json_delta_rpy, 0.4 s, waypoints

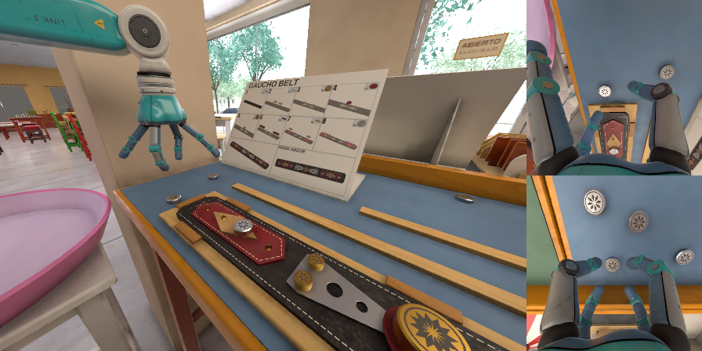R 466 -533 912, 0 0 -100, 96 27 0, 50, tips 0 -32 124, 31 0 123, 0 32 123, -31 0 123. L 485 281 944, 0 0 -100, 97 25 0, 54, tips 0 34 123, 97 0 108, 0 -34 123, -96 0 108. Base. Camera 168 18 1058, 91 18 -38, 19 -98 0

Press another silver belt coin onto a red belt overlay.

{"right": {"position": {"x": 0.4, "y": -0.4, "z": -6.6}, "rotation": {"roll": -0.1, "pitch": -0.1, "yaw": 0.0}, "grip": 0.38, "thumb": {"thumb_x": 0.0, "thumb_y": 3.1, "thumb_z": 0.0}, "index": {"index_x": -2.3, "index_y": 0.0, "index_z": 0.0}, "middle": {"middle_x": 0.0, "middle_y": -2.4, "middle_z": 0.0}, "ring": {"ring_x": 2.5, "ring_y": 0.0, "ring_z": 0.0}}, "left": {"thumb": {"thumb_x": 0.0, "thumb_y": 0.6, "thumb_z": 0.3}, "index": {"index_x": -0.1, "index_y": 0.0, "index_z": 0.1}, "middle": {"middle_x": 0.0, "middle_y": -0.2, "middle_z": 0.0}, "ring": {"ring_x": -0.1, "ring_y": 0.0, "ring_z": -0.1}}}
